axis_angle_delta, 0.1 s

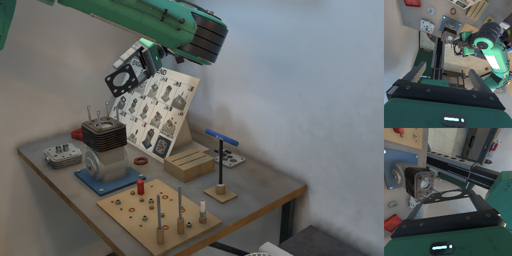R 445 -144 307, -81 27 -52, -58 -27 76, 103. L 604 -60 559, -55 -7 -83, -1 -100 9, 110. Base. Camera -347 -987 610, 74 56 -38, 60 -80 -1

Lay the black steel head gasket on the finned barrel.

right position: -1.1 1.5 1.1; rotation: 0.87 0.04 0.50 18.1; gripper: 10.1
left position: 0.0 0.0 0.0
base: 0.0 0.0 0.0
